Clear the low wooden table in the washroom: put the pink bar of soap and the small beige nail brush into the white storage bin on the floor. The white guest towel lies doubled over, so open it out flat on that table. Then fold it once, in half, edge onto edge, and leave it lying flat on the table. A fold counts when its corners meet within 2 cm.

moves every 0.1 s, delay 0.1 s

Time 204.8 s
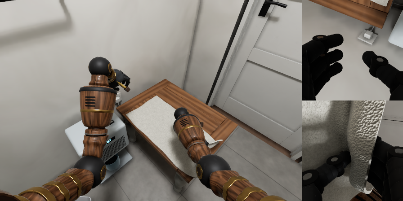C546 R568693346548573452552432448003t500490645i523509646m500511648r477509646e549618295 L463623399510582556435548441026t500523645i523479646m500479646r477479646e454623295 E503546

R491496510503506503500
R492497509503505503500
R495498506
R498499502501501501500
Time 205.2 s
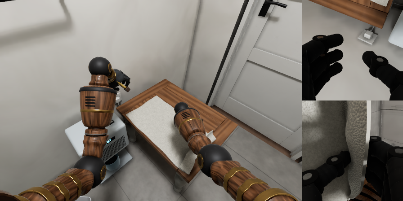C546 R564691351539578451549437439003t500490645i523509646m500510648r477508646e550613300 L463623399510582556435548441026t500523645i523479646m500479646r477479646e454623295 E503546

hold
hold
hold
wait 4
R497499503502501501500
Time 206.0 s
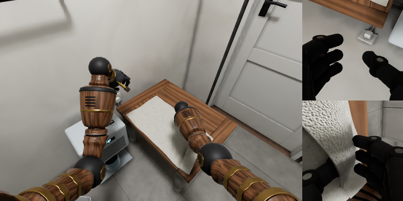C546 R563691351538579451549438438003t500490645i523509646m500510648r477508646e550613300 L463623399510582556435548441026t500523645i523479646m500479646r477479646e454623295 E503546

R494498507505502503500
R490498511507502505500
R487498514509503507500
R485498517510504508500
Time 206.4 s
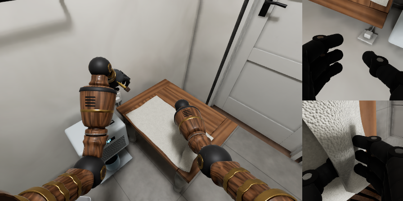C546 R560690355532584457550446432003t500490645i523509646m500510648r477508646e549614299 L463623399510582556435548441026t500523645i523479646m500479646r477479646e454623295 E503546

R484498518510503507500
R483498519510503507500
R482499518511503507500
R483500518511502507500
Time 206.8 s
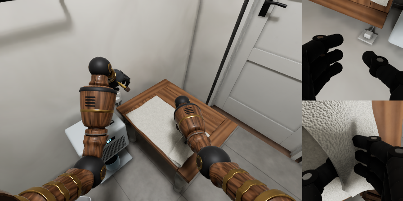C546 R553690362522592467551461424003t500489645i523509646m500510648r477508646e549614299 L463623399510582556435548441026t500523645i523479646m500479646r477479646e454623295 E503546

R483501518511501507500
R483501519511501507500
R482502518510501507500
R483502517510500507500
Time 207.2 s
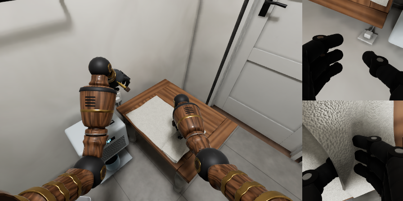C546 R544690372510598485553482417003t500489645i523509646m500510648r477508646e547615297 L463623399510582556435548441026t500523645i523479646m500479646r477479646e454623295 E503546

R485502516510500506500
R488502512508500505500
R492501509505500503500
R496500505503500502500
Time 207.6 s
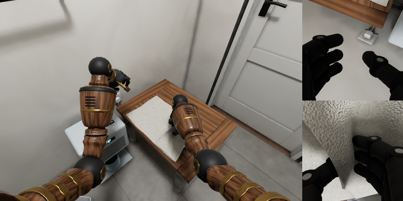C546 R538691378502600497554496416003t500489645i523509646m500510647r477508646e546616297 L463623399510582556435548441026t500523645i523479646m500479646r477479646e454623295 E503546

hold
hold
hold
hold
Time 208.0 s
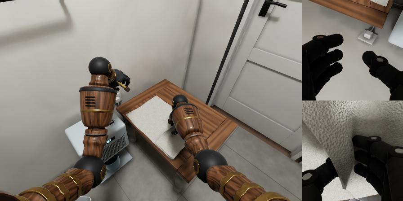C546 R537691379501600499554498416003t500489645i523509646m500510647r477508646e546616297 L463623399510582556435548441026t500523645i523479646m500479646r477479646e454623295 E503546

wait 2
R500500500
R499504501500496500500
R498508503500492500500
R498511504500492500500
R499511503500493500500
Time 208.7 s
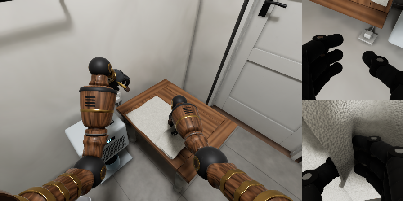C546 R537693380501600499559498419003t500489645i523509646m500510647r477508646e546614298 L463623399510582556435548441026t500523645i523479646m500479646r477479646e454623295 E503546

R499509501500495500500
R500507499
R504506496498499498500
R507506492496500496500
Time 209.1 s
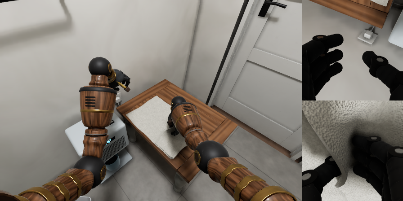C546 R537696381501600498564498424005t500487646i523509646m500509647r477506645e547611302 L463623399510582557435548441026t500523645i523479646m500479646r477479646e454623296 E503546

R512506487494500494500
R515506483493500492500
R518505480492500492500
R520506477492500493500i500499500
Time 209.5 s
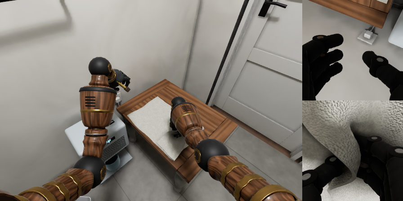C546 R542697376510599489564485425007t500487645i523509646m500512648r477502643e547610302 L463623399510582556435548441026t500523645i523479646m500479646r477479646e454623295 E503546

R522506476494500495500
R522505475
R522505474498500498500
R522505474
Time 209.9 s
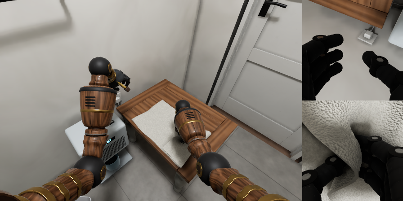C546 R551697367515597483563478426007t500488645i523510647m500513649r477504644e549618295 L463623399510582556435548441026t500523645i523479646m500479646r477479646e454623295 E503546

R522505475
R521505475
R520505476
R519505478
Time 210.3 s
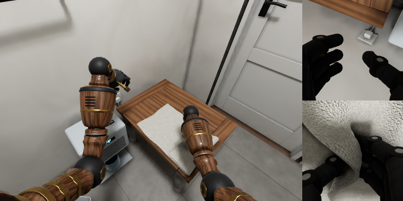C546 R559697357515597483563477426007t500488645i523510647m500513649r477504644e552627284 L463623399510582556435548441026t500523645i523479646m500479646r477479646e454623295 E503546

R516505481
R513505484
R508505490
hold
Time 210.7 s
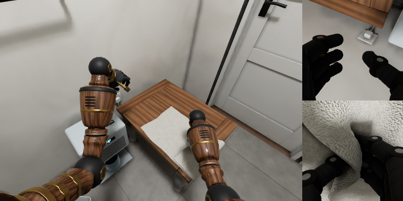C546 R564697352515597483563477426007t500488645i523510647m500513649r477504644e555632276 L463623399510582556435548441026t500523645i523479646m500479646r477479646e454623295 E503546

hold
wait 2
R500499498
R499493500498501499500
R496490504497501498500
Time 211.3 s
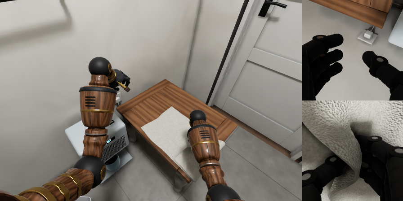C546 R565696351516597482563476426007t500488645i523510647m500512648r477504645e555632276 L463623399510582556435548441026t500523645i523479646m500479646r477479646e454623295 E503546

R492488509497501497500
R488490514496501496500
R486493518496502497500
R484496521497502498500
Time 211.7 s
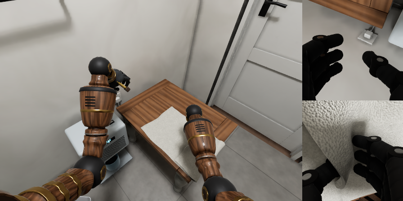C546 R562692355519595477561470427003t500489645i523509646m500510648r477507646e552628283 L463623399510582556435548441026t500523645i523479646m500479646r477479646e454623295 E503546

R483498521499501498500
R483498521502501501500
R483498521505500504500
R484499521507500506500
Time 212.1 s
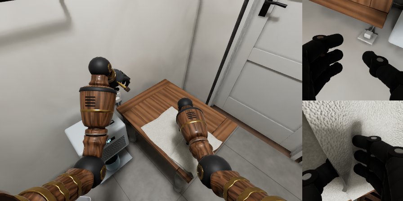C546 R555691364520595475559468426003t500489645i523509646m500510648r477507646e549618295 L463623399510582556435548441026t500523645i523479646m500479646r477479646e454623295 E503546

R484501520508500507500
R485501520510500507500
R484502520510500508500
R485502519510500508500
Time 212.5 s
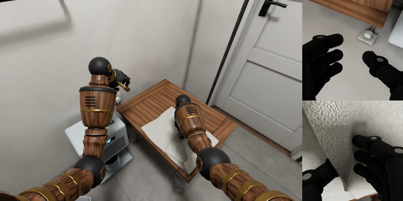C546 R548691372512598484561480423003t500489645i523509646m500510648r477507646e549615298 L463623399510582556435548441026t500523645i523479646m500479646r477479646e454623295 E503546

R486502518509500507500
R489502514507500505500
R492501510506500504500
hold
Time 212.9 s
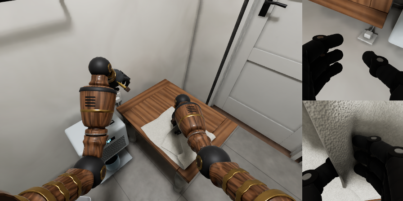C546 R541693381501600498562498422003t500488645i523509646m500510647r477508646e548614299 L463623399510582556435548441026t500523645i523479646m500479646r477479646e454623295 E503546

R499500501
hold
hold
hold
